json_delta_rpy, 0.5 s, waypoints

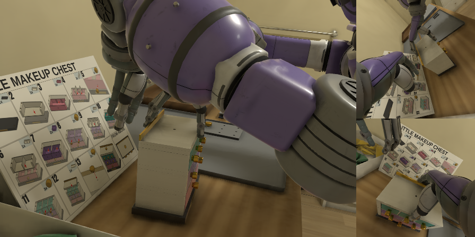R 466 137 167, 2 16 -99, 100 3 3, 96, tips 4 -3 123, 22 110 122, 3 107 126, -12 108 121. L 515 297 229, 20 4 -98, -17 99 0, 24, tips 15 -27 124, 21 -66 126, 4 -66 126, -13 -66 121. Base. Camera 280 816 426, 25 -92 -32, -95 -29 9

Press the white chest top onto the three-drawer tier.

{"right": {"position": {"x": 0.3, "y": -0.5, "z": -9.5}, "rotation": {"roll": -0.1, "pitch": 0.5, "yaw": 0.0}, "grip": 0.86, "thumb": {"thumb_x": 7.6, "thumb_y": 9.8, "thumb_z": 2.0}, "index": {"index_x": -0.4, "index_y": -1.1, "index_z": 0.5}, "middle": {"middle_x": -0.1, "middle_y": -6.0, "middle_z": 0.8}, "ring": {"ring_x": -0.4, "ring_y": -5.9, "ring_z": 1.8}}, "left": {"position": {"x": 0.9, "y": 0.3, "z": -0.5}, "thumb": {"thumb_x": 0.1, "thumb_y": -0.1, "thumb_z": 0.0}, "index": {"index_x": 0.0, "index_y": -0.1, "index_z": 0.0}, "middle": {"middle_x": 0.0, "middle_y": 0.1, "middle_z": 0.0}, "ring": {"ring_x": 0.0, "ring_y": -0.1, "ring_z": 0.0}}, "base": {"forward": -0.2, "left": 0.0, "turn_left": 0.0}}
